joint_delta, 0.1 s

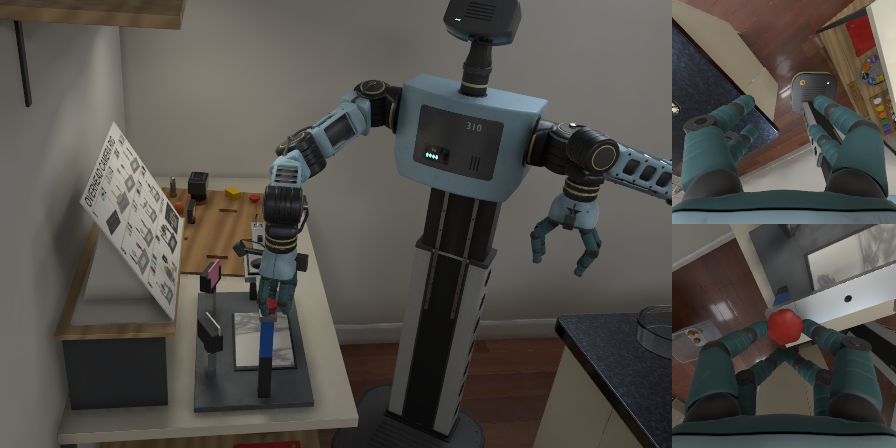R joints 71 16 -57 52 -122 98 12, 611 -165 251, 0 0 -100, -96 -28 0, 30, tips 18 -22 130, 19 24 131, -19 5 130, -19 -4 130. L joints 82 79 -61 127 -78 108 -41, 361 301 399, 0 0 -100, 0 -100 0, 60, tips 19 38 131, 19 -38 131, -19 -37 131, -19 38 131. Torso joints 832. Base. Camera 1510 353 978, -81 -37 -46, -46 89 9

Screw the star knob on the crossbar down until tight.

R499500504499499498527485t500530485i500455472m500462467r500539465 L500500500501500500500501t500500500i500501500m500500500r500500500 B500500500
